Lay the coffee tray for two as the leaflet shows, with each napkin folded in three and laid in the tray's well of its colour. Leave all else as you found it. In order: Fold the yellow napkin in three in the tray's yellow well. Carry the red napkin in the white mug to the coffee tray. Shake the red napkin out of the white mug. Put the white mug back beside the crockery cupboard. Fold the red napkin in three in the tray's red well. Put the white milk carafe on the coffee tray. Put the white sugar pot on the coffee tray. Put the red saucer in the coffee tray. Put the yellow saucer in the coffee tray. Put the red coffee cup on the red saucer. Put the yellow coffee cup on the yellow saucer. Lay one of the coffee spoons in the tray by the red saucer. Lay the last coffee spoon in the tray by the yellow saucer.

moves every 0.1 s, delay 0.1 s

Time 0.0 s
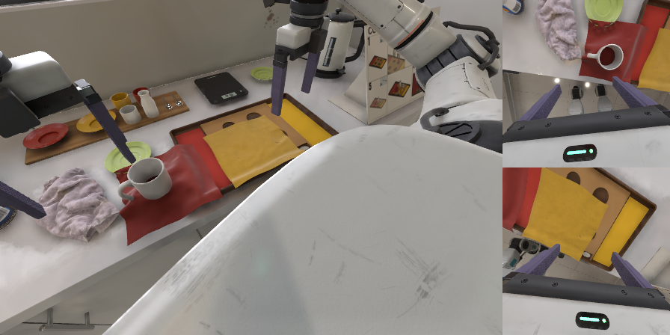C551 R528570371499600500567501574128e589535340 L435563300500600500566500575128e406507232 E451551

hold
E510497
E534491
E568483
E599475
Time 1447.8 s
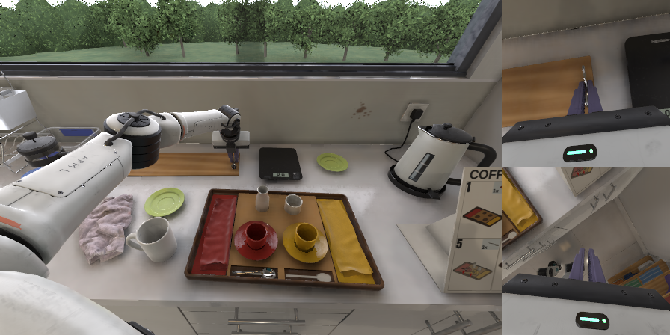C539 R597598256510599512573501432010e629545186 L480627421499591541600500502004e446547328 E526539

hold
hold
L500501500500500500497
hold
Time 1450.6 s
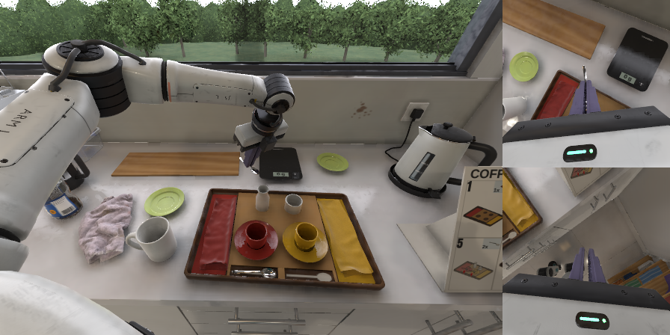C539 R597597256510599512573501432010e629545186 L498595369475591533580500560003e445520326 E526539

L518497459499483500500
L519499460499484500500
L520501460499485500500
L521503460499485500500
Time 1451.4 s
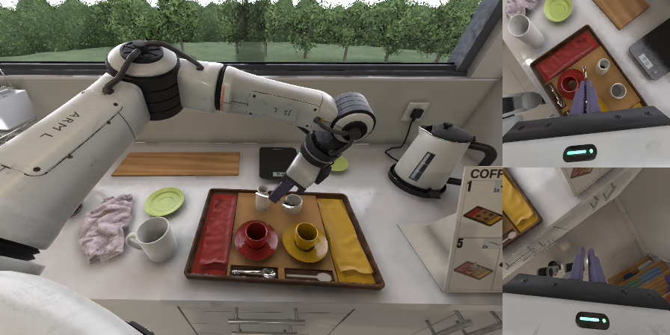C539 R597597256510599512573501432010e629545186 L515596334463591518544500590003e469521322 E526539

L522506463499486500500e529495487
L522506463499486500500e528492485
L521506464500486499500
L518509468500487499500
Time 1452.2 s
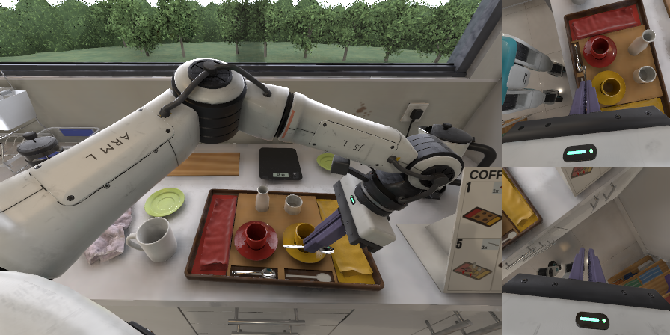C539 R597598256510599512573501432010e629545186 L531605307459591503508501600003e487526314 E526539

L504523495500497500500
L504523496500498500500
L504522496500498500500
L503517497500498499500
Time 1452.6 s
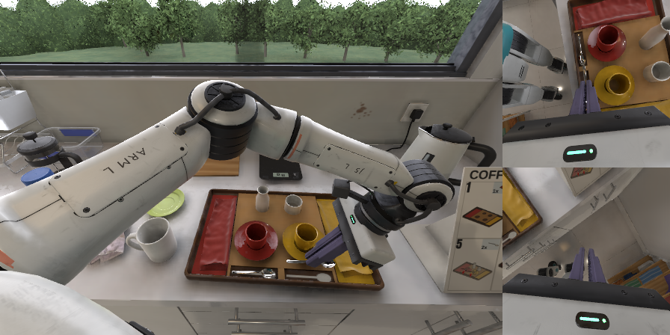C539 R597598256510599512573501432010e629545186 L533615305458591501505501600003e491533312 E526539

L502511498500499499500
L501506499
hold
hold
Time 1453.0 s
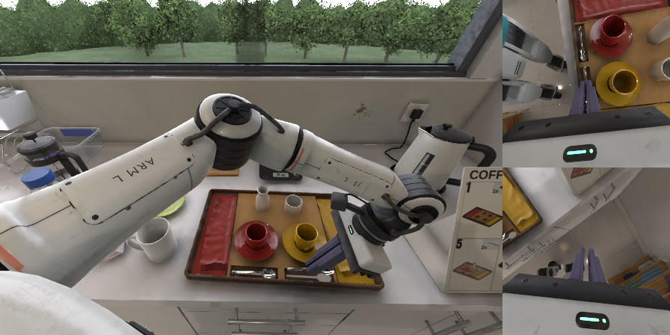C539 R597598256510599512573501432010e629545186 L534620304459591501503501600003e491534312 E526539

L500503500
L500506500
L500508500
L501507499
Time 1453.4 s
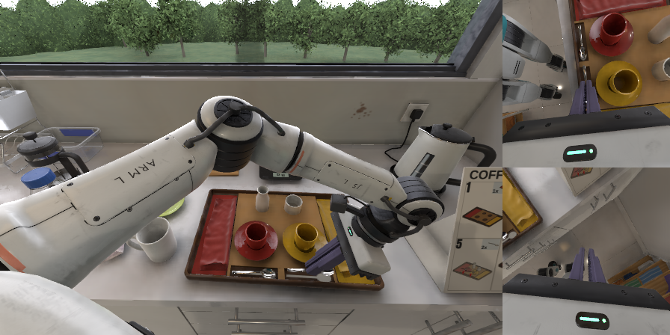C539 R597598256510599512573501432010e629545186 L534622304459591501503501600003e491536312 E526539

L500504499
L500501500
hold
hold
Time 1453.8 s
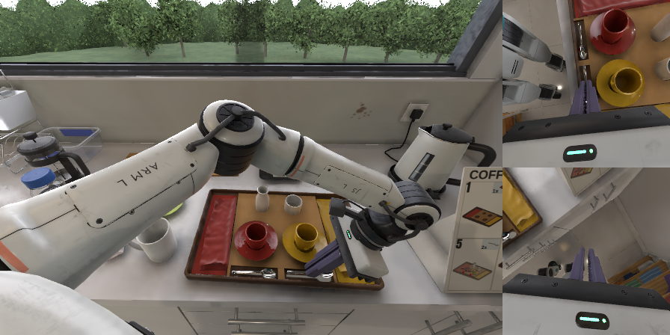C539 R597598256510599512573501432010e629545186 L534623304459591501503501600003e492536312 E526539

hold
L500502500
L500503500
L500504500
L500504500
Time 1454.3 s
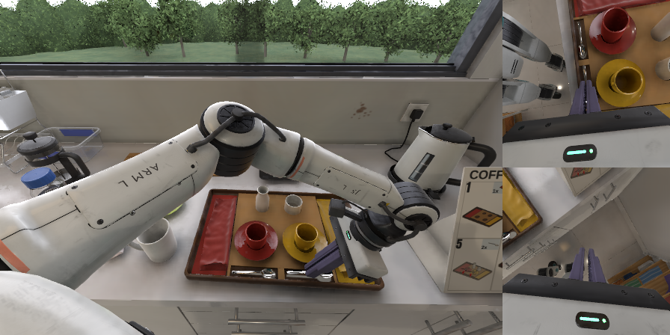C539 R597598256510599512573501432010e629545186 L534624304459591501503501600003e492537312 E526539

L500504500
L499503500
L499503501
L500503501
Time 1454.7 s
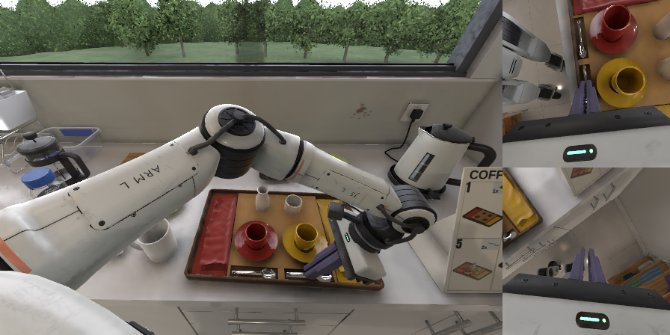C539 R597598256510599512573501432010e629545186 L533626304459591501503501600003e492538312 E526539

hold
L500502500
L500502500
L500502500
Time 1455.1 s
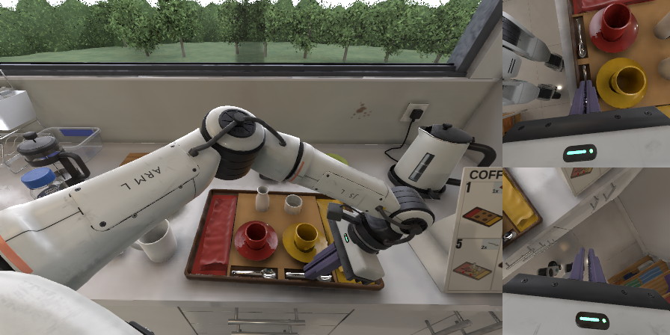C539 R597598256510599512573501432010e629545186 L533627304459591501503501600003e492539312 E526539

L500502500
L500503500
hold
L500502500
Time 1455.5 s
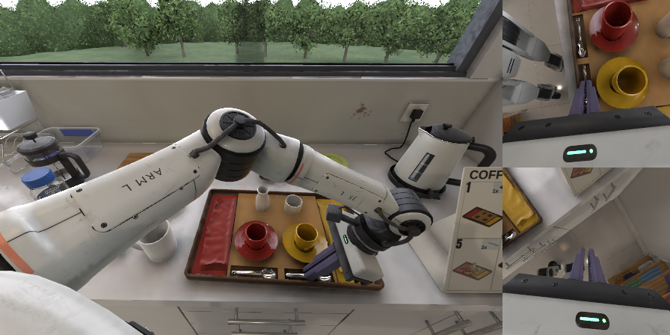C539 R597598256510599512573501432010e629545186 L533628304459591501503501600003e492539311 E526539

L500502500
L500502500
L500500500
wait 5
L500500500500500500514
L500500500500499500505
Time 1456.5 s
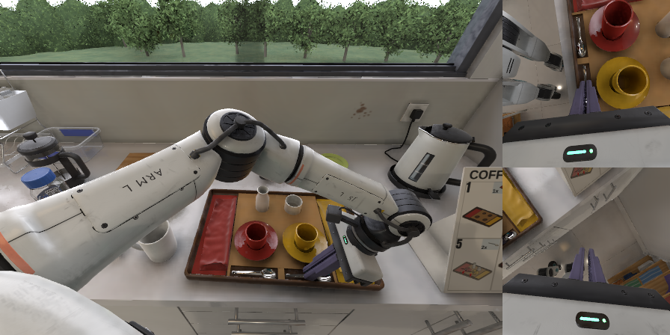C539 R597598256510599512573501432010e629545186 L533628304459591501503501600003e492539311 E526539

hold
L500500500500500500500
hold
hold
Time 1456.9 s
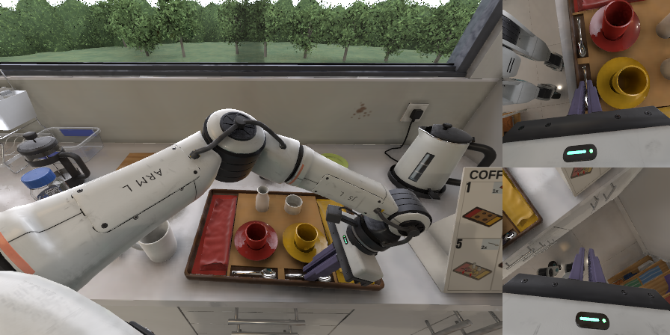C539 R597598256510599512573501432010e629545186 L533628304459591500502501600006e492539311 E526539

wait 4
L500499500
L500497500
L500495500
L501492500
L501489500
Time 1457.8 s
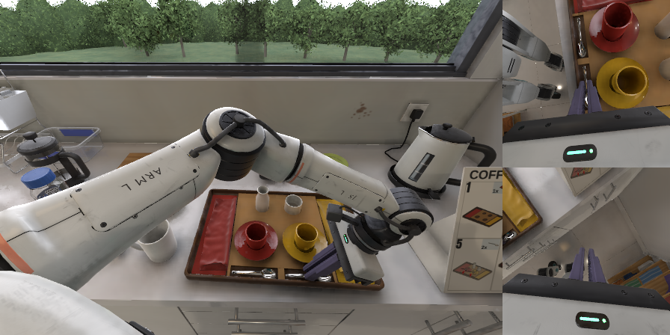C539 R597598256510599512573501432010e629545186 L533626304459591500502501600006e492538312 E526539

L501486500500501500506
L501482501
L501478502500501500514
L500474504500505500500
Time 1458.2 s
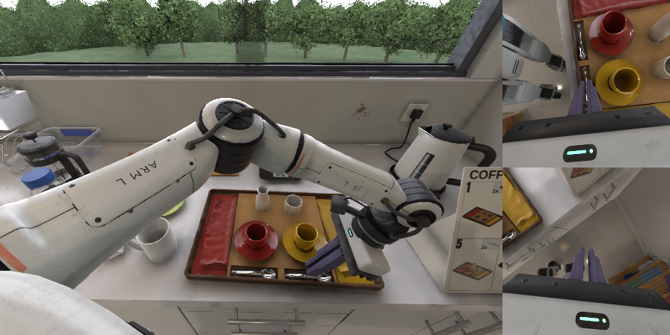C539 R597598256510599512573501432010e629545186 L534619304459591501503500600015e491534312 E526539

L499471506500510500508
L497469509500513501500
L495468511500514501508
L495469511500514500500
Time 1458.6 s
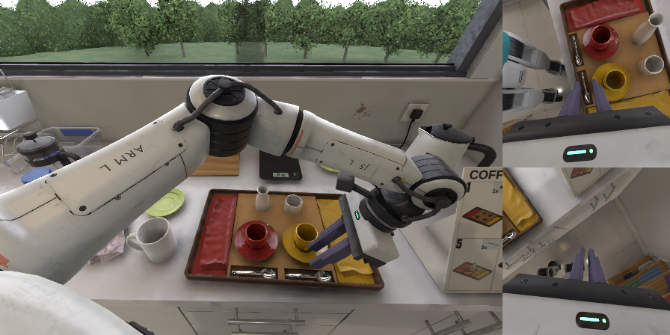C539 R597598256510599512573501432010e629545186 L533606308460591507519500598036e488525313 E526539

L495471510500513500503
L496478507500510501500
L498486504500506501500
hold
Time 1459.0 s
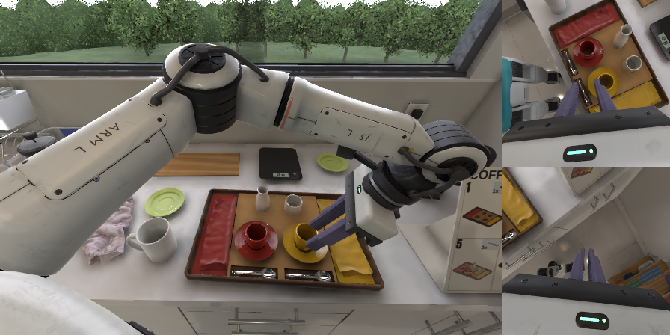C539 R597598256510599512573501432010e629545186 L531595311462591514536500593039e485519313 E526539

hold
L499500500
hold
L500500500
hold
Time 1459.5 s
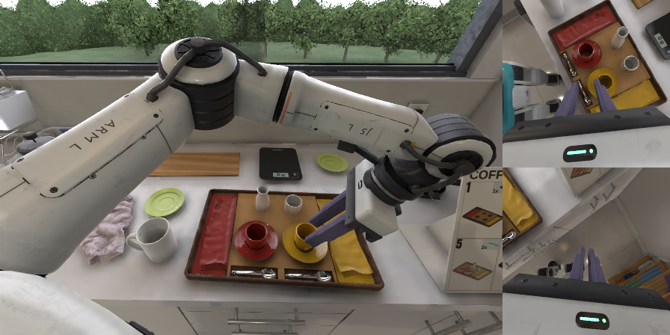C539 R597598256510599512573501432010e629545186 L531594312462591515537500593039e485519313 E526539

R500500500500500500504 L498500501500501500500
L493499503500503500500
R500500500500500500512 L484497507500506500511
L474495510499509499500
R500500500500500500520 L466494512499511499515
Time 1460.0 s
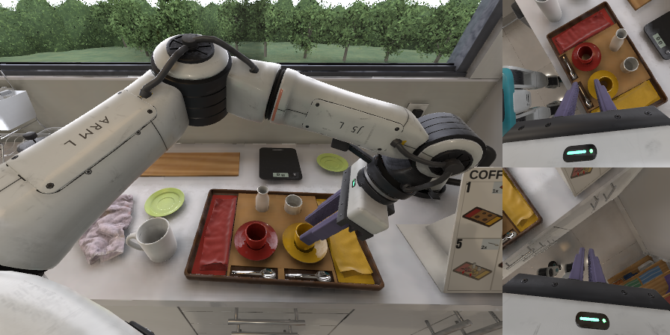C539 R597598256510599512573501432016e629545186 L526593314463591517543500590039e477517317 E526539

L463494514500512500500
R500500500500500500508 L462494514500513500512
L463493514499513500500
R500500500500500500508 L463492514499513500508e456491506
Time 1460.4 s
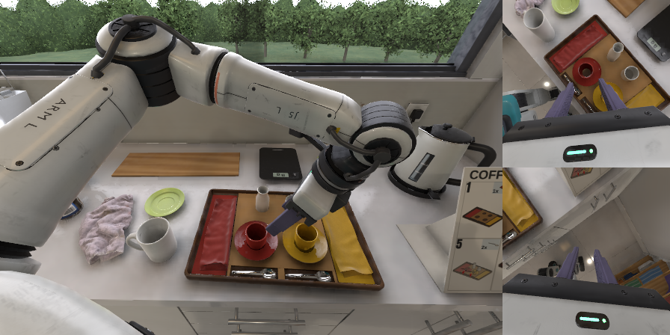C539 R597598256510599512573501432038e629545186 L510591320468592524559500580062e458513322 E526539

L462492514500513500500
R500500500500500500508 L462493513500513500508
L462495513499512500500
R500500500500500499508 L462496511499512501504
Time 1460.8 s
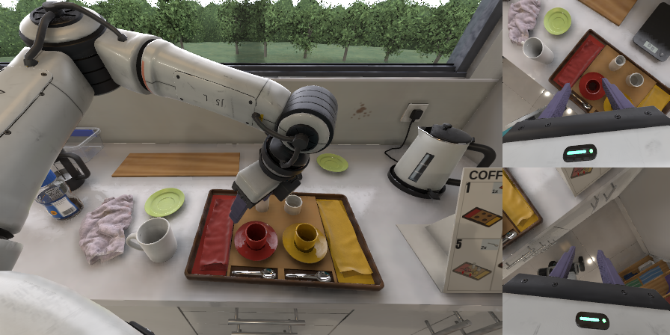C539 R597598256510599512573501432054e629545186 L493588326475592529575499567078e436512323 E526539

L462496509500511501500
R500500500500500500508 L462497507499509500504
L461498505498507500500
R500499500500500500508 L460499504499506500504
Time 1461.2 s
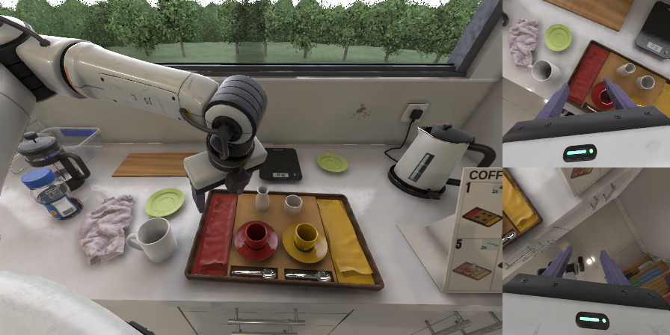C539 R597598256510599512573501432070e629545186 L477586329480593531584500554086e414516318 E526539

L459500502499506500500e451513477
R500500500500500500504 L459500501498506500504
L460500501498507500500
R500500500500500500508 L460500502499507500504
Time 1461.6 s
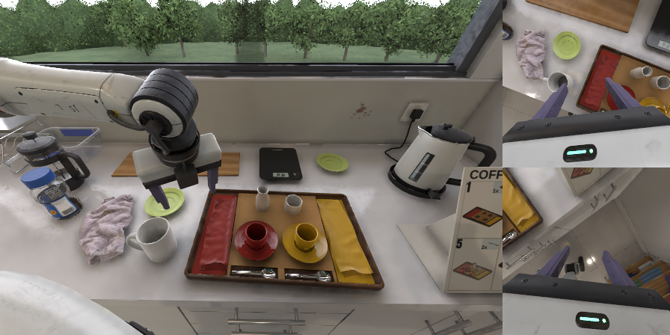C539 R597598256510599512573501432082e629545186 L459586330485594531589500545094e392524306 E526539

L459500501499506500500
R500500499499500500504 L460500501498506500504
L460500501498506501500
R500500500500500500508 L459500502499506501504
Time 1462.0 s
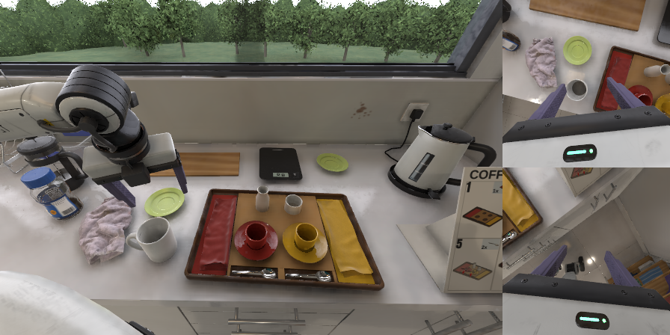C539 R597597256510599512573501432094e629545186 L441586330489595530594500535102e376537288 E526539

L459501502499507500500
R500500500500500499504 L461501501499507500504e487531461
L462501501499506500500
R500501501500500500504 L469501501499505500500
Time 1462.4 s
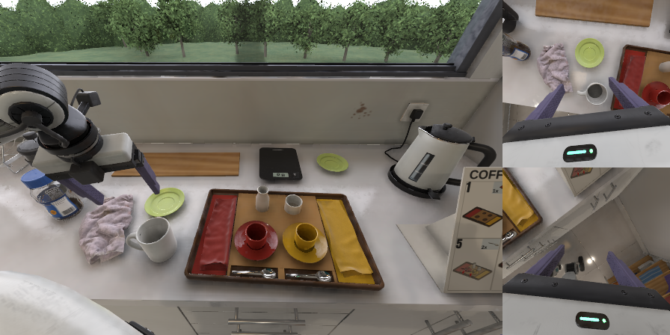C539 R597597256511599512573500432106e629545186 L424586331493595529597499525110e370551270 E526539

R500500500 L478501500499503501500e497505483
L488500500e498498491
hold
hold
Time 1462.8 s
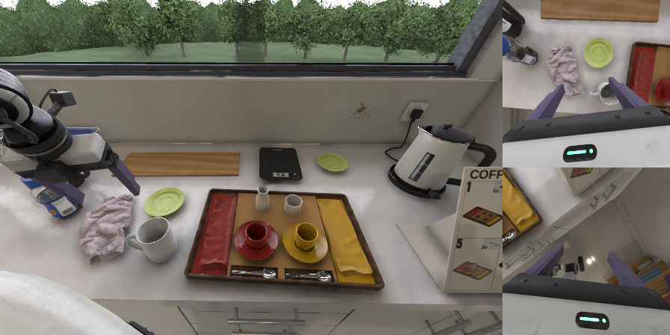C539 R597597256510599512573501432110e629545186 L415586331494596528598500522110e369553265 E526539

hold
hold
hold
hold
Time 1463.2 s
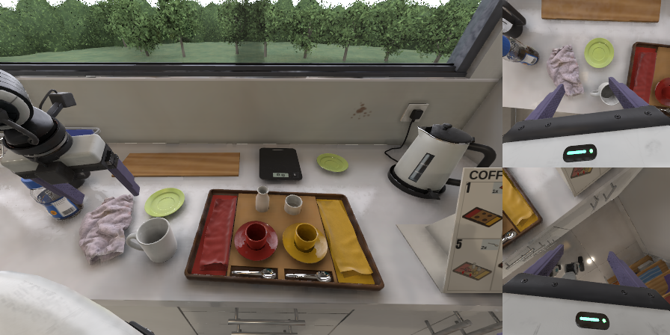C539 R597598256510599512573501432110e629545186 L415587331494596529598500522110e369553265 E526539

hold
hold
hold
hold
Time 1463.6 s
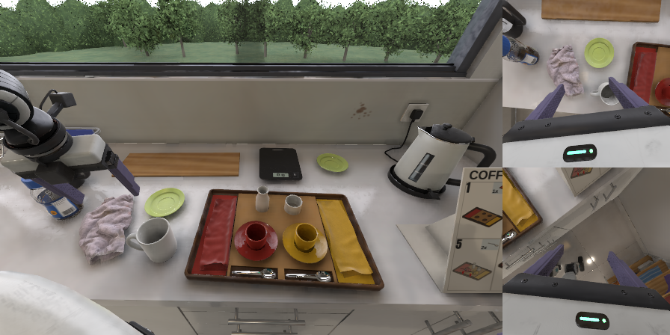C539 R597598256510599512573501432110e629545186 L416587331494596529598500522110e369553265 E526539

hold
hold
hold
hold
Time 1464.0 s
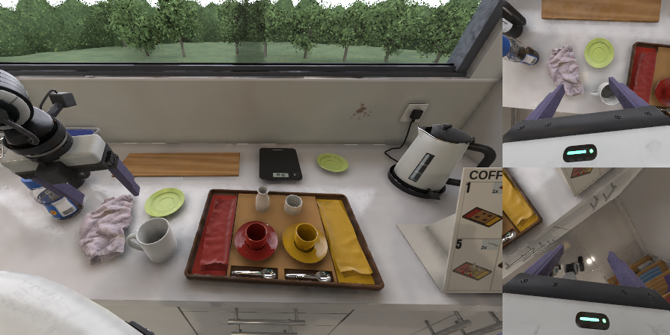C539 R597598256510599512573501432110e629545186 L416587331494596529598500522110e369553265 E526539

done
